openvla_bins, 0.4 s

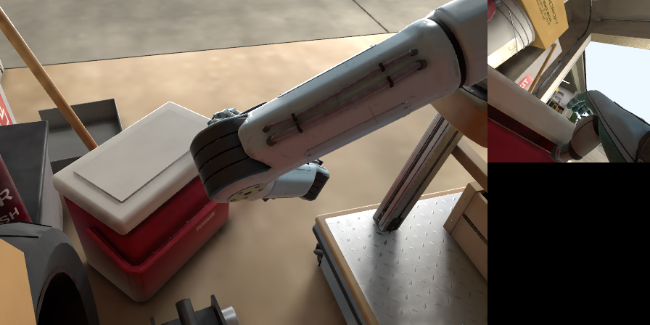R -55 -59 1022, -73 -4 69, -34 -85 -41, 77, tips 15 -2 124, 21 90 125, 4 91 125, -12 92 122, -28 97 106. Camera 988, 4 -73 -69

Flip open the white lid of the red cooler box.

119 106 118 128 128 128 88 129 154 126 128 116 128 128 122 128 128 124 128 129 123 129
